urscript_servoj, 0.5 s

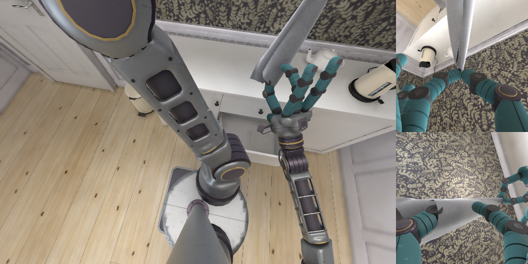R joints 9 116 74 120 53 15 -162, 162 509 1293, -43 73 53, 27 -46 85, 42, tips 0 -36 232, 37 164 206, 0 34 235, -37 164 206. L joints 22 -35 -2 82 -30 93 -77, 180 627 1592, 30 40 -87, -80 60 0, 0, tips 0 13 232, 37 -124 232, 0 -14 236, -37 -124 232. Torso joints 62. Camera -39 60 1738, -7 36 -93, 98 19 0
servoj([0.1613, 2.0198, 1.2869, 2.0910, 0.9210, 0.2569, -2.8303]) # right
rq_move(202) # right
set_thumb([0.000, -0.036, 0.232]) # right
set_index([0.037, 0.164, 0.206]) # right
set_middle([0.000, 0.034, 0.235]) # right
set_ring([-0.037, 0.164, 0.206]) # right
servoj([0.3923, -0.6136, -0.0293, 1.4348, -0.5290, 1.6270, -1.3494]) # left
rq_move(255) # left
set_thumb([0.000, 0.013, 0.232]) # left
set_index([0.037, -0.124, 0.232]) # left
set_middle([0.000, -0.014, 0.236]) # left
set_ring([-0.037, -0.124, 0.232]) # left
set_torso([0.062])

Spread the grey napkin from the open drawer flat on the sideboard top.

servoj([0.1612, 2.0192, 1.2867, 2.0912, 0.9207, 0.2577, -2.8300]) # right
set_middle([0.000, 0.033, 0.234]) # right
servoj([0.3911, -0.6044, -0.0389, 1.4392, -0.5354, 1.6018, -1.3429]) # left
set_thumb([0.000, 0.000, 0.227]) # left
set_middle([0.000, 0.008, 0.227]) # left
